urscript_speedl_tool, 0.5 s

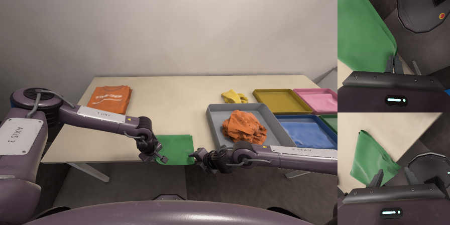R 137 643 210, -31 90 31, 64 44 -64, 60. L -83 661 234, 3 100 7, -66 8 -74, 3. Base. Head 0 50. Camera 682, 0 77 64, 100 0 0

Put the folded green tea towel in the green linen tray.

speedl(in_tool([-0.007, 0.001, 0.028, -0.03, 0.00, 0.00]), a=5) # right
rq_move(116) # right
speedl(in_tool([0.000, 0.000, 0.000, 0.00, 0.00, 0.00]), a=5) # left
rq_move(255) # left
set_base([0.000, 0.000, 0.000])
set_head([0.00, 0.00])
